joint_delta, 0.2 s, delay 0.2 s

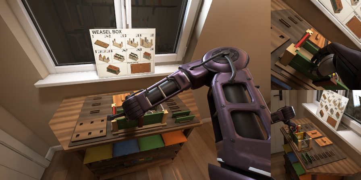R joints 120 29 -121 132 60 -70 114, 438 -44 115, 1 5 -100, 100 -6 1, 16, tips 13 25 105, 20 53 106, 5 54 105, -8 34 54, -18 33 49. Torso joints 573. Base. Head -12 36. Camera 137 -20 510, 79 -17 -59, -21 -98 0

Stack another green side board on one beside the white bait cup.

R571594491516559524399506t500497500i500503500m500503500r500500500l500500500 B500500500
